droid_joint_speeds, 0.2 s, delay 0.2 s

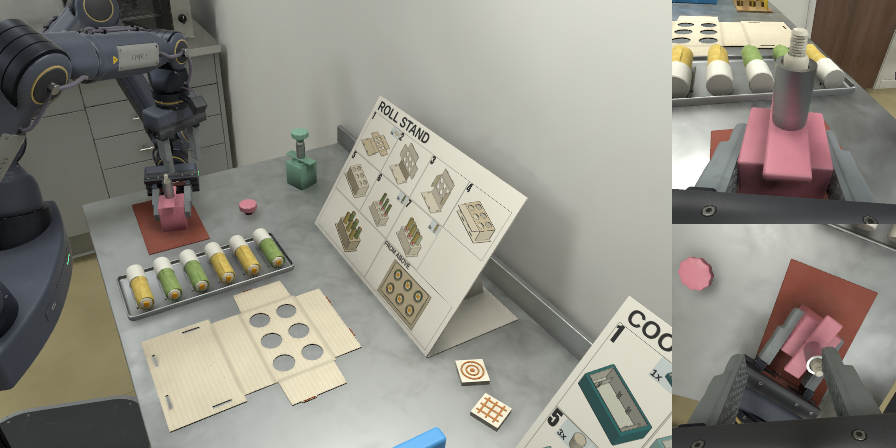R joints -36 50 17 73 -27 76 -71, 426 128 1036, 0 0 -100, -76 -65 0, 56. L joints 30 45 6 112 50 64 25, 388 117 922, 0 -97 -26, -100 0 0, 51. Torso joints 530. Base. Camera 537 -944 1610, 15 80 -58, 98 -19 -1

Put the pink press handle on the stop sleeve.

[0.10, 0.23, 0.10, -0.32, -0.13, 0.12, -0.74, 0.49, 0.00, 0.00, 0.00, 0.00, 0.00, 0.00, 0.00, 0.63, 0.000, 0.000, 0.000, 0.00]
